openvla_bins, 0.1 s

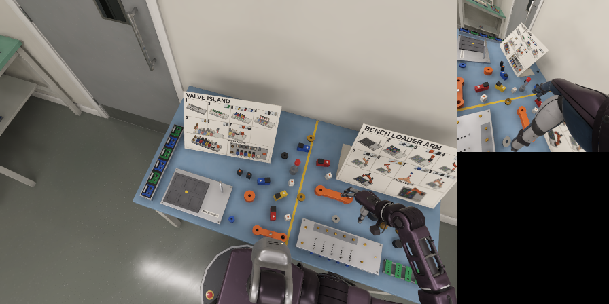R 421 189 968, -14 46 88, -37 -85 39, 81, tips 13 -11 103, 20 89 104, 5 90 105, -8 34 56, -18 33 50. Base. Camera 2076, -3 -41 -91

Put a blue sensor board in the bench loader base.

116 125 138 124 123 135 255 128 128 128 128 128 128 128 128 128 128 128 128 128 128 128 128 128 128
